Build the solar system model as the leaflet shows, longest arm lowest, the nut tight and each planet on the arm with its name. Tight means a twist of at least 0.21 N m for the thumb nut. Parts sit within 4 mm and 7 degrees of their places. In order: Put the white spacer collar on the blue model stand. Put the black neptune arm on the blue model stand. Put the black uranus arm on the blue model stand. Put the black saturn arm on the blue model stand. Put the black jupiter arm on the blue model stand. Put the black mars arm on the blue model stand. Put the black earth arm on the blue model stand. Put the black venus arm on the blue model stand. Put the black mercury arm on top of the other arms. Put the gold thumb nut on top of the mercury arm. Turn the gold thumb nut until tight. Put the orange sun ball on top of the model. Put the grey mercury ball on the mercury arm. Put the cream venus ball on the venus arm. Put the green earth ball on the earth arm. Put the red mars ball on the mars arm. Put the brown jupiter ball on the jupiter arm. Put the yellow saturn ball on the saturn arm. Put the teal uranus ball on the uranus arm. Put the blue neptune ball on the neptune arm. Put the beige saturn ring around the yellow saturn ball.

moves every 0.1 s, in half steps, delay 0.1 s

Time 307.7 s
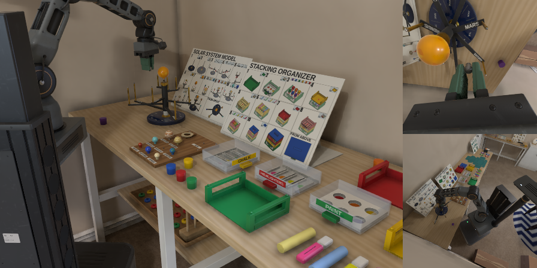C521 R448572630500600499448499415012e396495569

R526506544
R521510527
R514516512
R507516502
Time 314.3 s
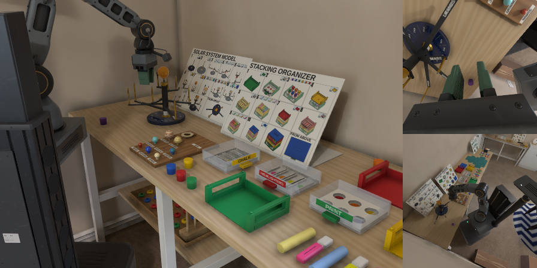C521 R453580580500600501471501404026e389485547

R523538407497488499500
R522540409498488501500
R519542408500490500500
R521544405500490500500
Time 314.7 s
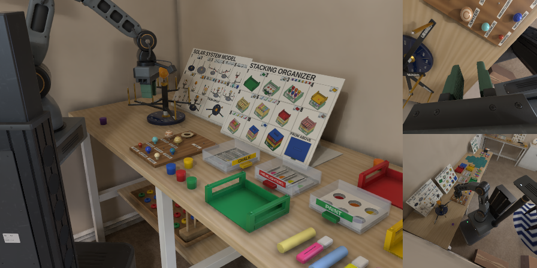C521 R456587563500600501478501403026e392486543

R522544405497490499500
R525542406497488499500
R525540406498488501500
R524540404500490500500
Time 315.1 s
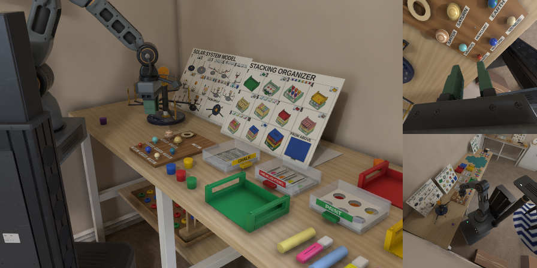C521 R461596544499600500486500401026e399488538

R526542404499492498500
R525544406497494499500
R520550423
R516554445
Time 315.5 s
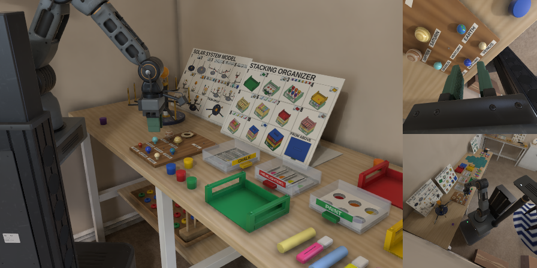C521 R466607524500600500490500400026e408493531

R509552468
R504546486
R501536496
R500530500
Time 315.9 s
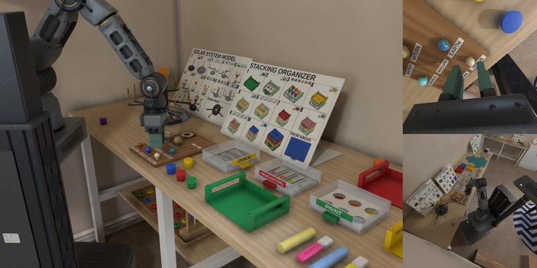C521 R467616521500600500490500401026e415498528

R500522500
R498518501
R500514500
R500512500
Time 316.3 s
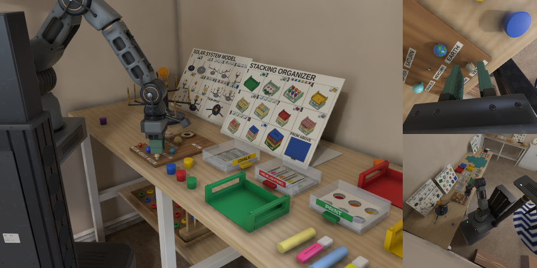C521 R466619521500600500490500401026e418500528

R500508500
R500506500
hold
hold
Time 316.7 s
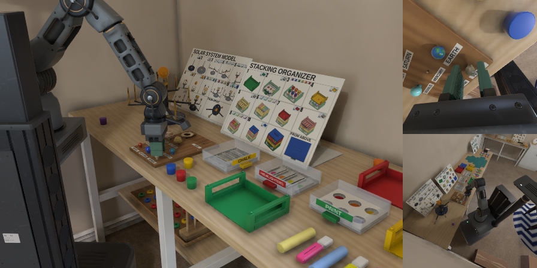C521 R466621521500600500490500401026e419501528

hold
R500502500
R501508502
R501512502
R498516501
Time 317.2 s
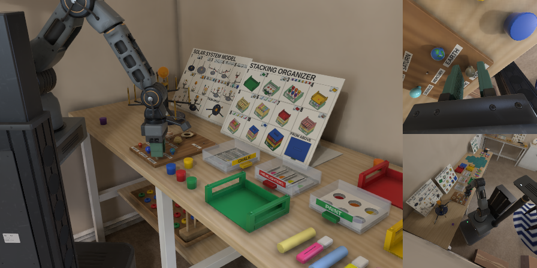C521 R466622521500600500490500401026e420502528

R500514500
R500512500
hold
R500502500
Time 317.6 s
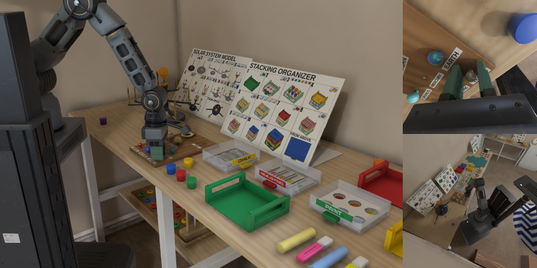C521 R466624521500600500490500401026e421503528

hold
hold
R500500500500500500496
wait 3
R500500500500500500496
R500500500500500500496
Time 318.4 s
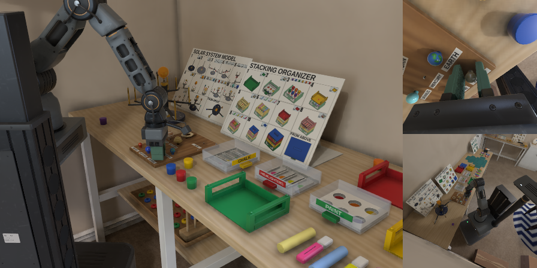C521 R466624521500600500490500401021e421503528

R500500500500500500496
R500500500500500500496
hold
R500500500500500500496
R500500500500500500496
R500500500500500500505
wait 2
R500496500
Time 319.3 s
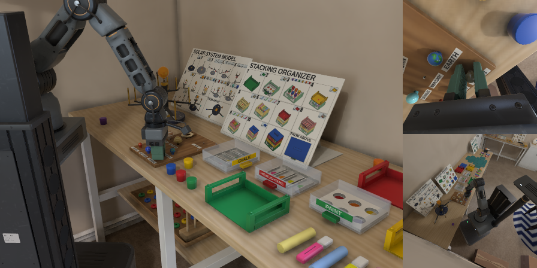C521 R467624521500600500490500401016e421503528

R500492500
R500486500
R500480500
R502466499
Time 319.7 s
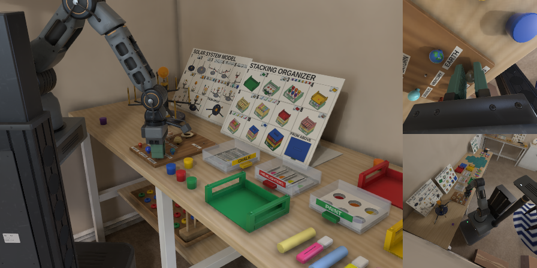C521 R467622521500600500490500401016e420502528

R501452502
R504442511
R507438527
R511442553
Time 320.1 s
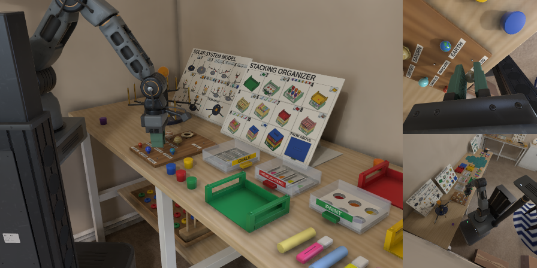C521 R467611523500600500490500401016e413496530

R513446575
R515450588
R516454589
R516456591
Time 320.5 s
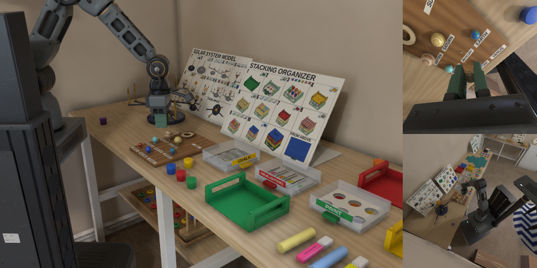C521 R470600540500600499490499401016e408493537

R518456591
R520454590
R520452590
R519452593
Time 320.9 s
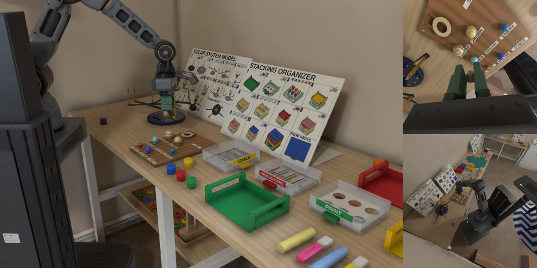C521 R475589561500600499490499401016e406492544

R518456591
R518460591
R516464591
R514472596
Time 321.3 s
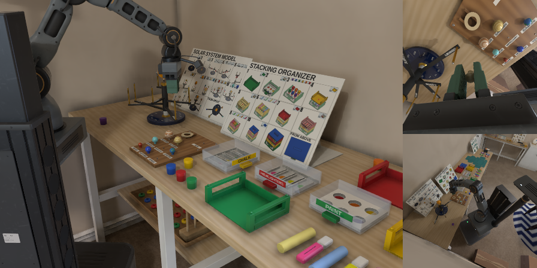C521 R478582578500600499490499401016e407494551

R512478599
R513482601
R514480603
R511482601
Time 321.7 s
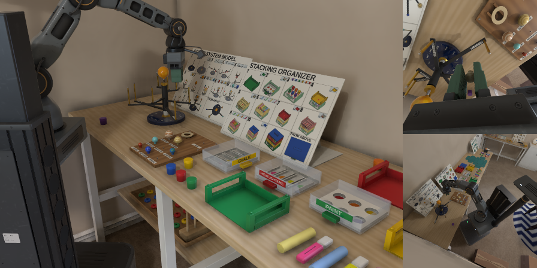C521 R480577599500600499490499401016e411499560

R509484600
R507486596
R505488595
R494494586
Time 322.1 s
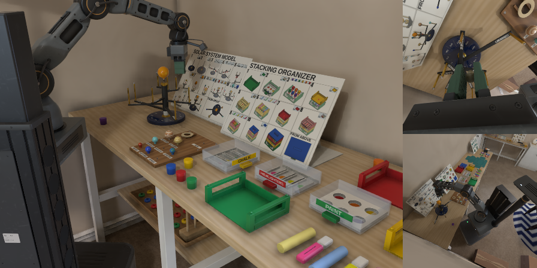C521 R482574619500600499490499401016e415508570

R479500574
R476504556
R479508540
R486514523
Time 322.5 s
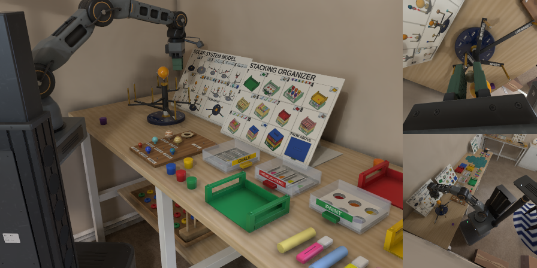C521 R477575633500600499490499401016e415512577

R494518508
R498518501
R500514500
R500512500
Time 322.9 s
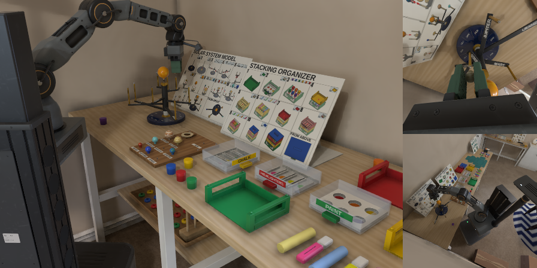C521 R477578633500600500490500401016e415513577

R500510500
R500508500
R500504500
hold
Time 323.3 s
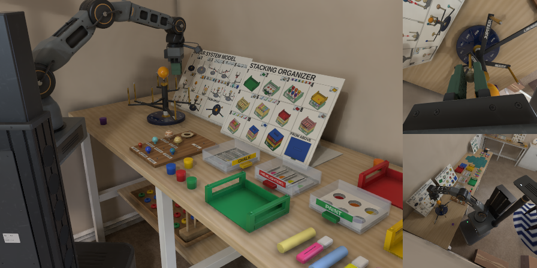C521 R477580633500600500490500401016e415513578

hold
R500502500
hold
R499504503
R499504503
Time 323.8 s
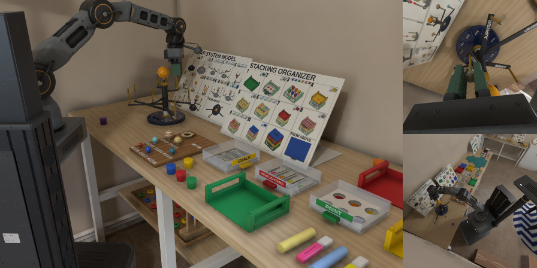C521 R477580633500600500490500401016e415514578

R500504500
R501504497
R499506498
R498506501
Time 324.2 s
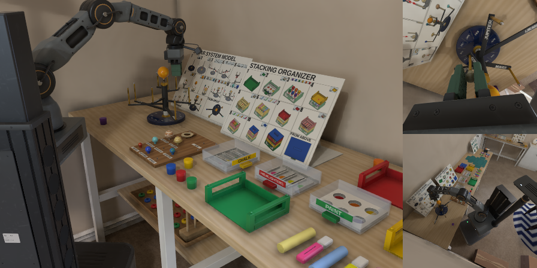C521 R477581633500600500490500401016e415514578

R498504501
R500504500
R500504500
R500504500
hold
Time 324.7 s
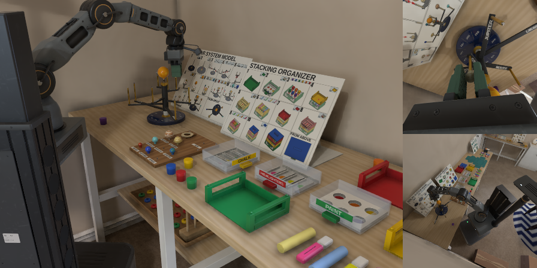C521 R477582633500600500490500401016e415514578

hold
hold
R497502499
R497500499
R500498500
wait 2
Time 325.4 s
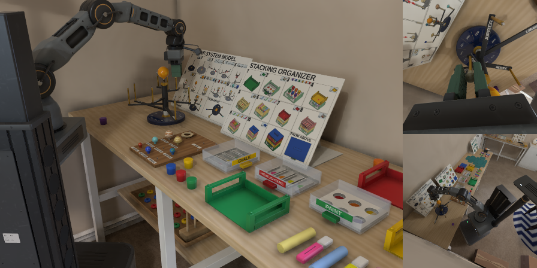C521 R477582633500600500490500401016e415514578

hold
hold
R500498500500500500515
R500498500500500500511
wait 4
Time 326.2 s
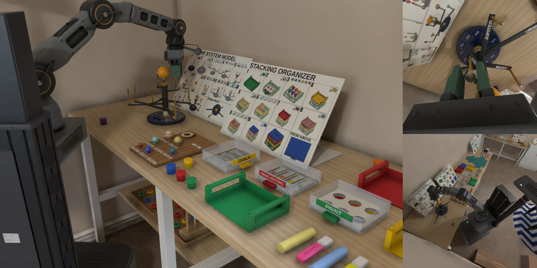C521 R477581633500600500490500401027e415514578

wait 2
R498494501
R498488501
R500486500
R500484500
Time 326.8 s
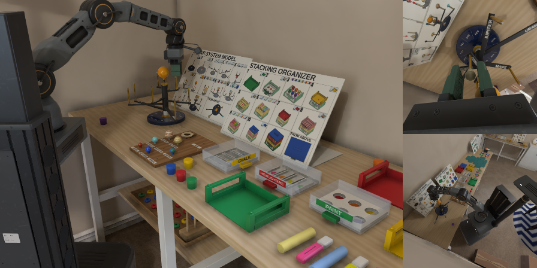C521 R476580633500600500490500401027e415513578

R504478492
R507470481
R515476460
R521488441
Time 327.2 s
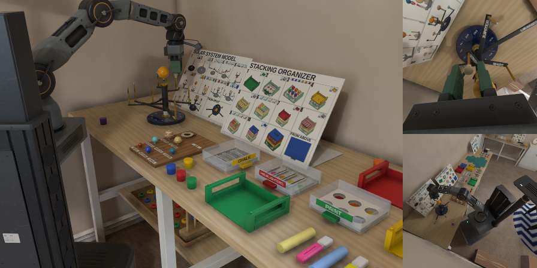C521 R477575631500600500490500401027e414511575

R525498421
R524502409
R514508403
R504516400
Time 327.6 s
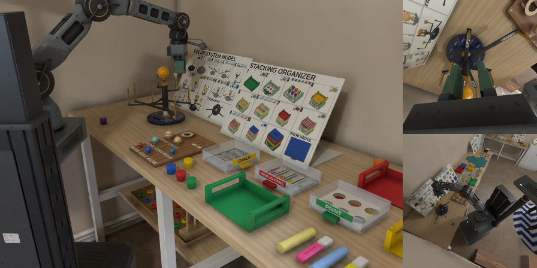C521 R483575611500600500490500401027e414504566

R498520400500500500500
R495522399
R495520399
R495518399
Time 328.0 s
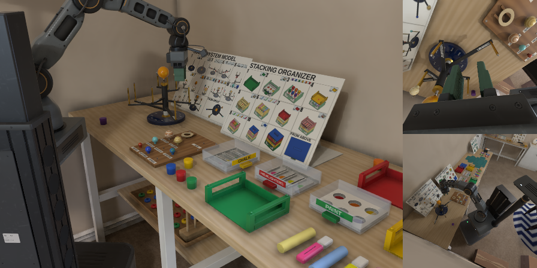C521 R482579593500600500490500401027e411498556

R494518401
R495524405
R496534407
R496542409
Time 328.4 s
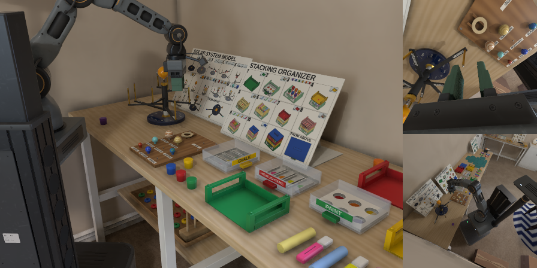C521 R481585570500600500490500400027e410495548

R494546408
R492548408
R493548410
R493548410
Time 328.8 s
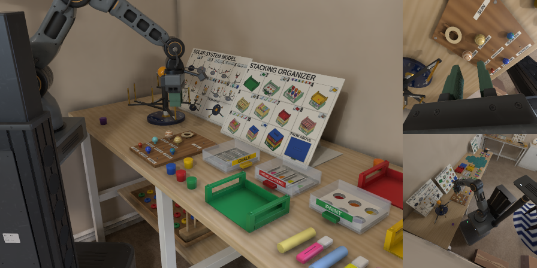C521 R480593553500600500490500400027e412495542

R494550414
R491554419
R493554431
R494554447
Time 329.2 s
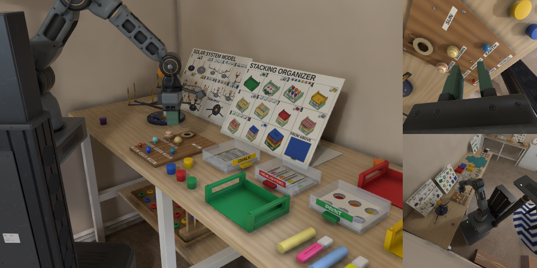C521 R478604536500600500490500401027e416498535

R497550470
R498546488
R499538496
R499528498
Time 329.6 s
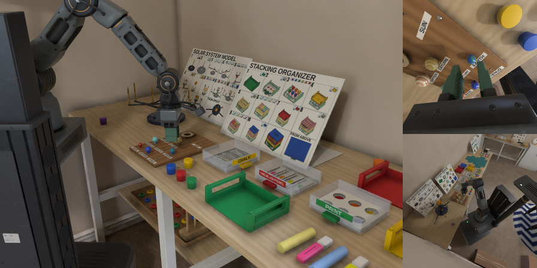C521 R478615530500600500490500400027e421503533

R499520498
R498516501
R500514500
R501510502
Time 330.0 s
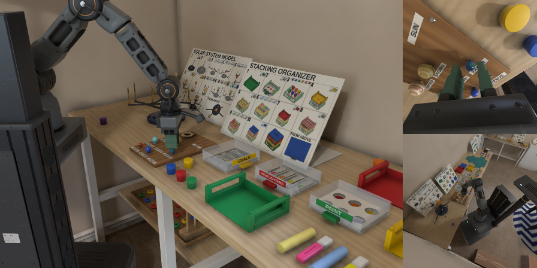C521 R478619530500600500490500401027e423504533

R502508499
R500506500
hold
hold
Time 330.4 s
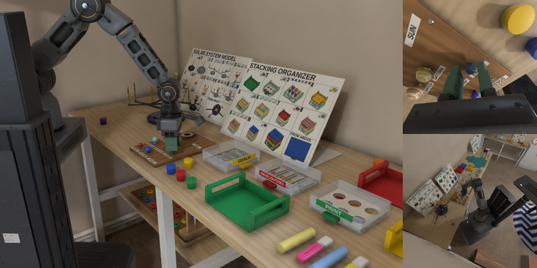C521 R478620530500600500490500401027e424505533

hold
R500502500
R500508500
R500514500
R503516501
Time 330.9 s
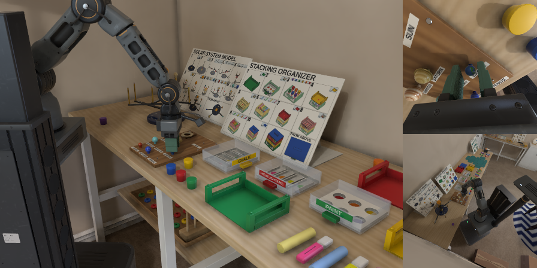C521 R478622530500600500490500401027e425506533

R502514499
R499510498
R499506498
hold
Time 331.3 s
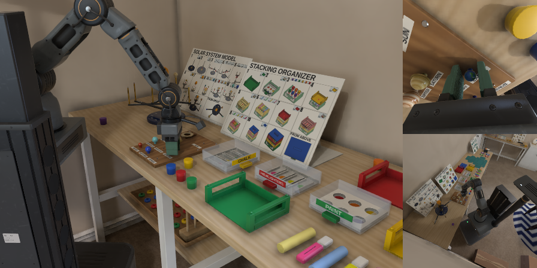C521 R478624530500600500490500401027e426508532

hold
hold
R500498500500500500496
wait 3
R498500501500500500496
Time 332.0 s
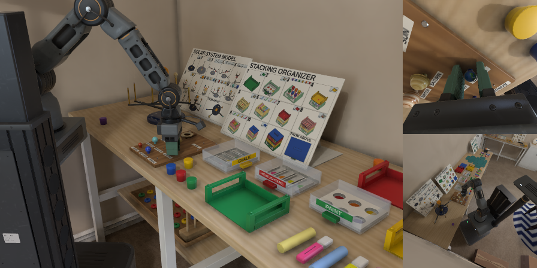C521 R478624530500600500490500401023e426507532

hold
R500500500500500500496
hold
R500500500500500500496
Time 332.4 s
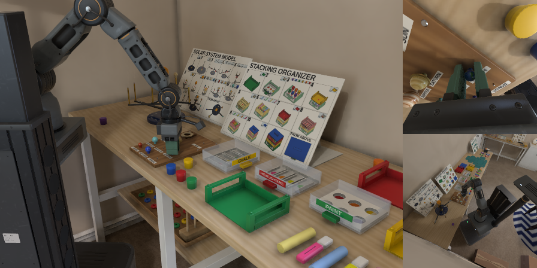C521 R478624530500600500490500401017e426507532

hold
R500500500500500500496
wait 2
R500498500
R500492500
R500486500
R500480500
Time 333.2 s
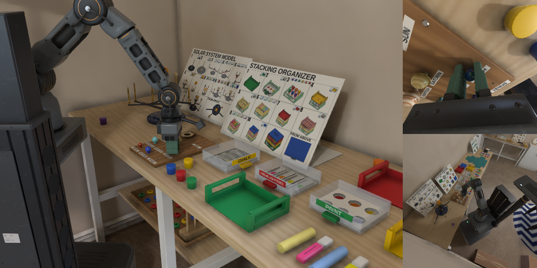C521 R478623530500600500490500401017e425507532

R500468500
R501454502
R500442513
R501438529
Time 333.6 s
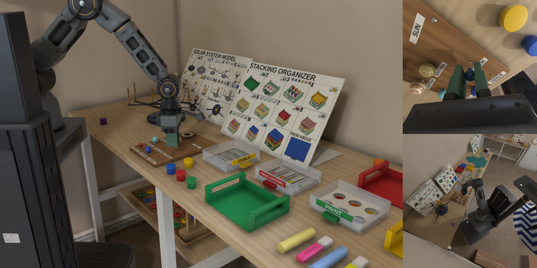C521 R478612531500600500490500401017e420502533

R505440555
R510444577
R511446589
R511448589
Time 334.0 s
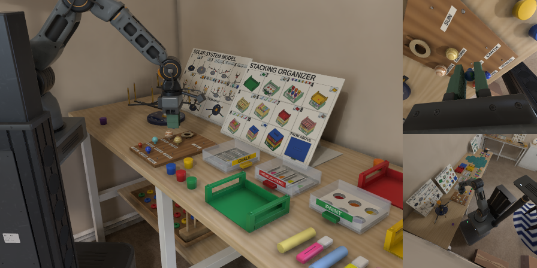C521 R480600547500600499490499401017e415497540

R509450587
R509450589
R509448589
R509446589
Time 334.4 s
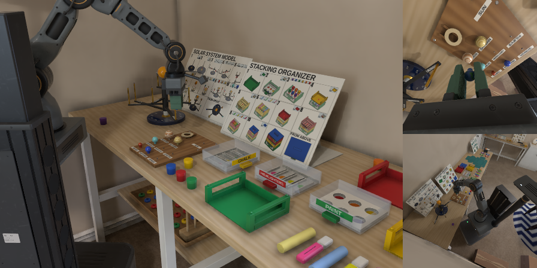C521 R481590565500600500490500401017e412496546

R509448589
R509452589
R504460593
R499468597
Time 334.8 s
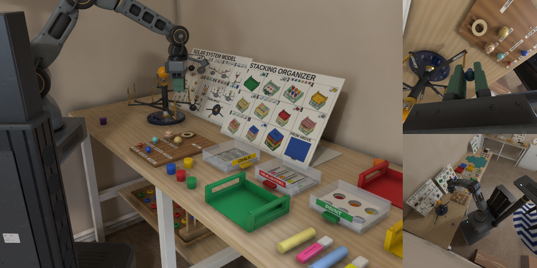C521 R483580585500600500490500401017e411497553

R498474601
R498478601
R496478602
R496476600
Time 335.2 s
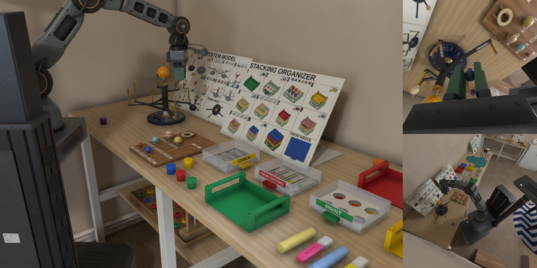C521 R482576603500600499490499401017e412501562

R496476600
R496478600
R489482598
R476486598
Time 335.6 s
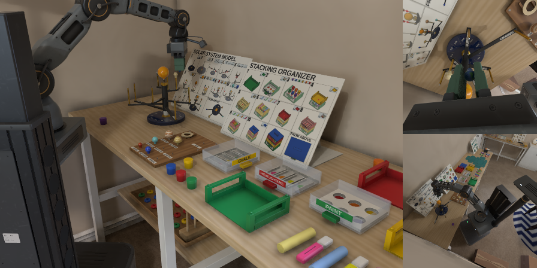C521 R481571624500600500490499401017e415509572

R462492594
R452498588
R449510573
R454522554
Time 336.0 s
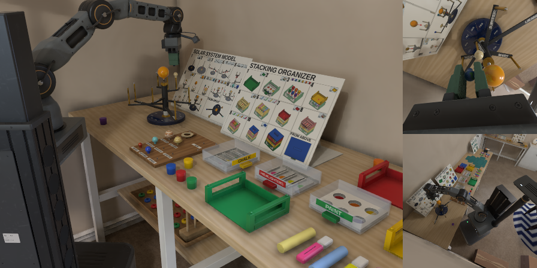C521 R470571643500600500490500401017e413515582

R462530531
R471532513
R483528505
R494526502
